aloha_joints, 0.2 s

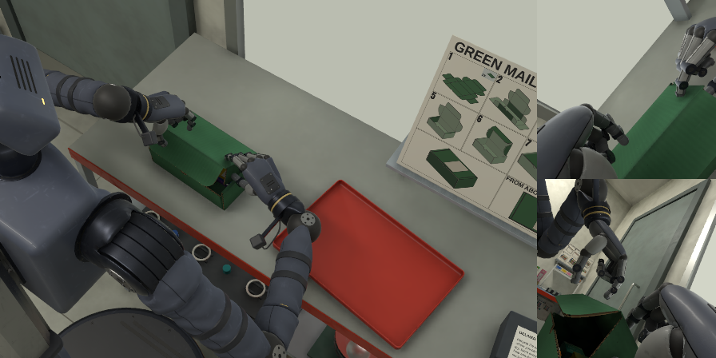R joints 7 37 -23 94 -43 56 85, 448 -99 105, 17 85 -50, 18 48 86, 20, tips 15 23 124, 15 73 126, 6 43 72, -10 41 64, -22 39 59. L joints 47 28 -65 133 21 -99 59, 423 35 155, 10 1 -100, -95 31 -9, 34, tips 15 -13 125, 15 -81 125, 6 -44 74, -10 -40 66, -21 -39 60. Torso joints 735. Base. Camera -230 -676 1370, 46 32 -83, 58 -81 1
[0.824, 0.492, -1.142, 2.330, 0.364, -1.730, 1.033, 0.36, 0.015, -0.013, 0.125, 0.015, -0.081, 0.125, 0.006, -0.044, 0.074, -0.010, -0.040, 0.066, -0.021, -0.039, 0.060, 0.117, 0.640, -0.404, 1.640, -0.749, 0.977, 1.480, 0.21, 0.015, 0.023, 0.124, 0.015, 0.073, 0.126, 0.006, 0.043, 0.072, -0.010, 0.041, 0.064, -0.022, 0.039, 0.059, 0.735, 0.000, 0.000, 0.000]

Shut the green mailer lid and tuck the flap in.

[0.805, 0.424, -1.193, 2.269, 0.287, -1.746, 1.066, 0.32, 0.015, -0.018, 0.124, 0.016, -0.076, 0.125, 0.006, -0.044, 0.073, -0.010, -0.041, 0.065, -0.021, -0.039, 0.059, 0.118, 0.638, -0.406, 1.642, -0.752, 0.973, 1.480, 0.19, 0.015, 0.023, 0.124, 0.015, 0.070, 0.125, 0.006, 0.043, 0.072, -0.010, 0.041, 0.064, -0.021, 0.039, 0.059, 0.735, 0.000, 0.000, 0.000]
